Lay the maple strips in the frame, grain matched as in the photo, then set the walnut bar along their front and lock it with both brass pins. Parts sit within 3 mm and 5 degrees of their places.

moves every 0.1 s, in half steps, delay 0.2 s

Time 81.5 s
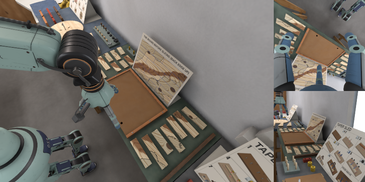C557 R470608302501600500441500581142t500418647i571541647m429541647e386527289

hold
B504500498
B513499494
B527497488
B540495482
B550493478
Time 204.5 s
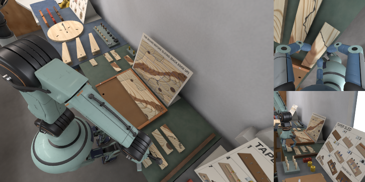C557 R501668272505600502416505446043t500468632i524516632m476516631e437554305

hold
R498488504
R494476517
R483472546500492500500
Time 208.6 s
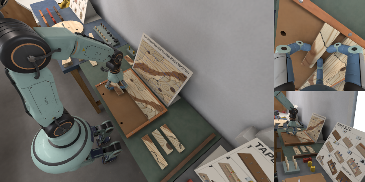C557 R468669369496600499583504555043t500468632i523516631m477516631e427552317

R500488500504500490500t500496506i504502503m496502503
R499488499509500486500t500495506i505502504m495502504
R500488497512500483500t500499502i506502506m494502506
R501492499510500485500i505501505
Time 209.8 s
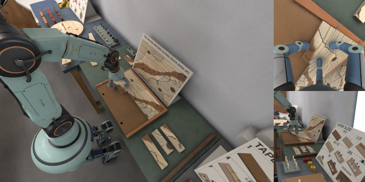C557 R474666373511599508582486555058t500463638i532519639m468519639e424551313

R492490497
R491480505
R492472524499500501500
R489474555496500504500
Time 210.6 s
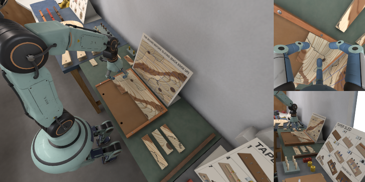C557 R469659389506600504582493556058t500463638i532519639m468519639e428553321

R476512611493496513500
R481526587496498510500
R487538556
R495538527
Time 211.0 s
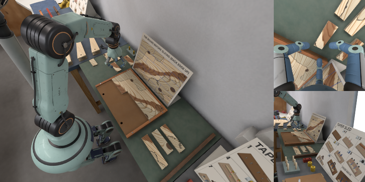C557 R463663413496600497581504558058t500463638i532519639m468519639e435561341

R498528507
R500516500
hold
hold
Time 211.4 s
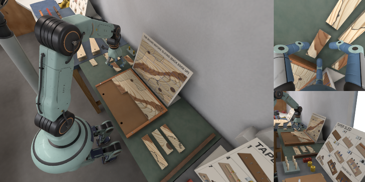C557 R463668416496600498581504558058t500463638i532519639m468519639e437564346

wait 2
R499506499
R499514499
R500516500
R500516500
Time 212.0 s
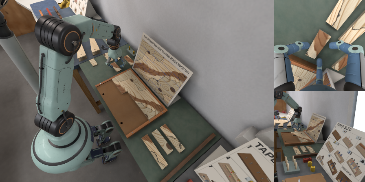C557 R463669415496600498581504558058t500463638i532519639m468519639e437565346

R500514500
R500508500
R500504500
Ri501500500
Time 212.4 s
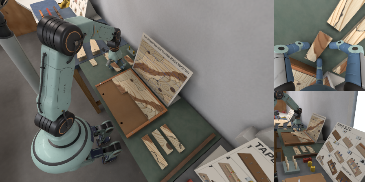C557 R463672415496600498581504558058t500463638i532519639m468519638e437565347

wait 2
R500506500t500509495i490494494m510494494
R500508500t500506498i497498499m503498499
R500510500i495497499m505497499
R500508500t500502500i498498500m502498500
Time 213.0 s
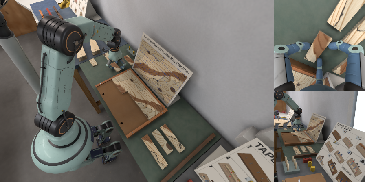C557 R463673415497600498581504558047t500468636i527516635m473516635e437565347

Rt500503498i497498499m503498499
hold
Rt500504497i497498498m503498498
hold
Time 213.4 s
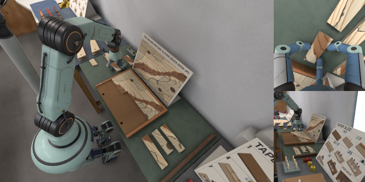C557 R463673415497600499581503558046t500467636i526515635m475515635e437566347

R499504499t500508495i494496495m505496495
R499500499
R500494500
R500488500i498496498m502496498
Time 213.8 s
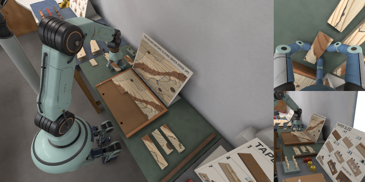C557 R463673415497600498581504558042t500468634i523516632m477515632e437566347

R500482500
R500478500
R500476500
R500476500
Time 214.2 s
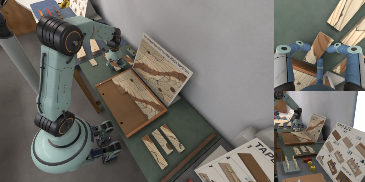C557 R463670415496600498581504558042t500468633i522516632m478516631e437565346

R500484500
hold
hold
R500490497i499495499m501495499
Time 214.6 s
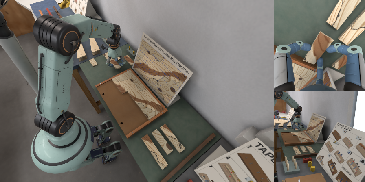C557 R463667415496600498581504558042t500468633i522516632m478516631e436564345

R503478489
R511474465
R520476437
R528484410500502500500
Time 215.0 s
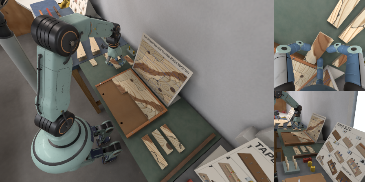C557 R464662410496600499581504558042t500468633i522516632m478516632e435562341

R531492393
R534496385
R535498383497502500500
R537500385
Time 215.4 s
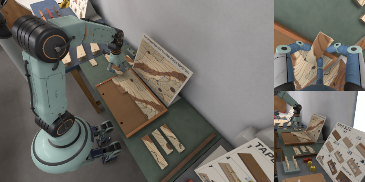C557 R471661387496600499582503558042t500468633i522516632m477515632e432555327

R537500385497502500500i500494499
R535500383
R534502385497502500500
R531506393
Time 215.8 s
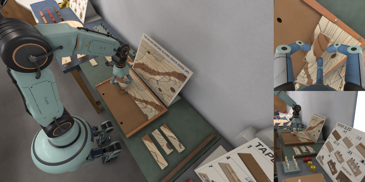C557 R478661365496600499582504557042t500468633i523515632m478515632e427552316

R529512406
R521520435
R514524462
R506520483
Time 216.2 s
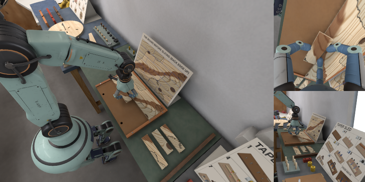C557 R484663346496600499583504556042t500468633i523515632m478515632e424551313

R503514494
R501510499
R500510500m500495499
R499510501
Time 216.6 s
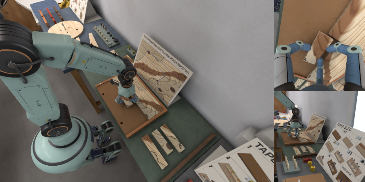C557 R485667344496600498583504556042t500468633i523515632m478515632e426551314

R497510503
R497506506
R496504507
hold
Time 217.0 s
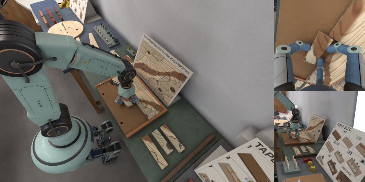C557 R484669344497600498583504556042t500468633i523515632m478515632e426552314

R499502501
R499502501
hold
hold
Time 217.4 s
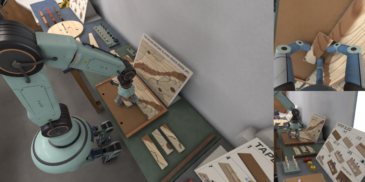C557 R484669345497600498583504556042t500468633i522515632m477515632e427552314

R499500501t500504499i500497500m500498500
R499496501501500499500t500499500i500499500m501500500
R499494501504500496500t500498503i502501500m498501500
R499492501506502492500t500496505i504502501m496502501
R500490500507502487500t500494507i509504506m492504506
R499490499510500485500t500497504i508503507
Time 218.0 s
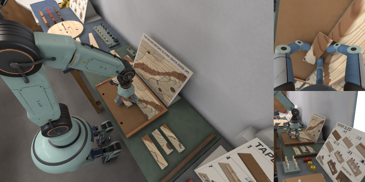C557 R484668345499600500583501556045t500466635i523516632m476516632e424551313

R500490500510500485500t500501500m495502505
R503494503510500488500t500501498i503500502
R513498507
R520500512t500500499
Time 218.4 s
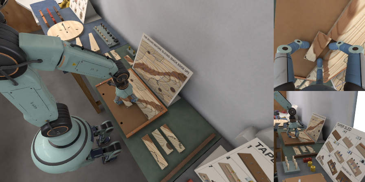C557 R484666345509599507583489555058t500463639i531519639m469519638e418550310

R525500518
R525500518t500500501
R517502512
R507500504
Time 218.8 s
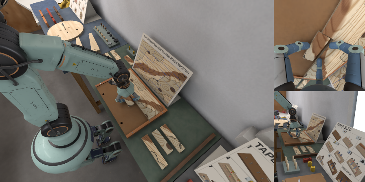C557 R489666348511599508582486555057t500464638i532519639m469518638e421550311

R497496497t500501500
R493490493m499500500
R499480487
R513472476499500501500
